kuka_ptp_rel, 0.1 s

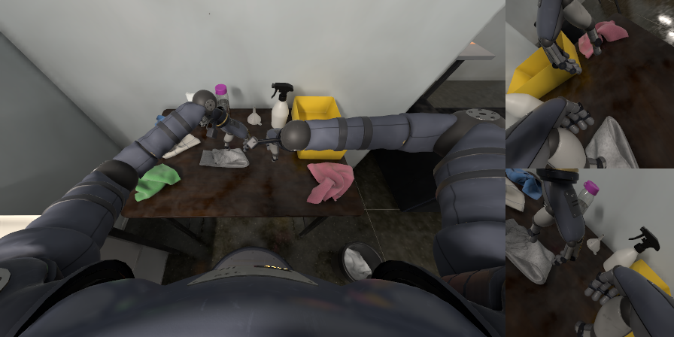R joints 83 36 -100 118 40 -73 83, 500 -70 813, 0 0 -100, 99 17 0, 40, tips 15 19 124, 21 74 125, 4 75 125, -13 75 122, -28 77 109. L joints 54 24 -54 82 73 -78 -39, 554 64 773, -2 13 -99, -13 98 13, 51, tips 15 -14 125, 21 -80 126, 4 -80 126, -13 -81 122, -27 -83 110. Torso joints 604. Base. Head 0 57. Camera 120 0 1301, 54 0 -84, 0 -100 0

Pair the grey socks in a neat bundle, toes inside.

R: GRIP(40.0)
L: PTP_REL {A1 -0.38, A2 -0.67, A3 -0.31, A4 -0.93, A5 -0.49, A6 0.73, A7 -0.38}
L: GRIP(51.4)
